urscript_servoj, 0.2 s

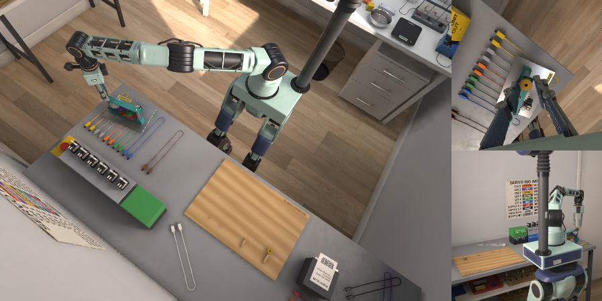R joints 36 72 -52 45 49 79 149, 442 -543 149, 0 0 -100, -63 -78 0, 31. Torso joints 404. Base. Camera 781 187 1173, -39 -14 -91, -56 82 11
servoj([0.6206, 1.2485, -0.9036, 0.7803, 0.8578, 1.3786, 2.6022])
rq_move(197)
set_torso([0.404])
set_base([0.000, 0.000, 0.0000])

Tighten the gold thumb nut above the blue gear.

servoj([0.6286, 1.2311, -0.8560, 0.7904, 0.8127, 1.3605, 2.2884])
set_base([0.000, 0.000, -0.0003])
